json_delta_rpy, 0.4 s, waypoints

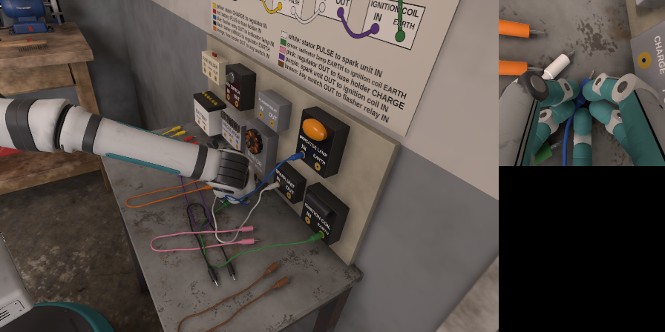R 659 -256 20, 53 45 -72, 44 -87 -22, 16, tips 0 -18 146, 15 -5 145, 9 13 145, -8 12 145, -14 -5 145. Base. Camera 216 -711 553, 59 55 -59, 71 -70 5

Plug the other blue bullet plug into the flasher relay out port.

{"arm": {"position": {"x": 2.4, "y": 2.8, "z": -2.4}, "rotation": {"roll": 0.0, "pitch": 0.1, "yaw": 0.0}, "grip": 0.17, "thumb": {"thumb_x": 0.0, "thumb_y": -2.5, "thumb_z": 0.5}, "index": {"index_x": 4.1, "index_y": -1.2, "index_z": 1.2}, "middle": {"middle_x": 2.5, "middle_y": 3.6, "middle_z": 0.9}, "ring": {"ring_x": -6.9, "ring_y": 7.0, "ring_z": 2.9}, "little": {"little_x": -10.1, "little_y": -1.7, "little_z": 2.8}}, "base": {"forward": 0.1, "left": 0.0, "turn_left": 0.0}}
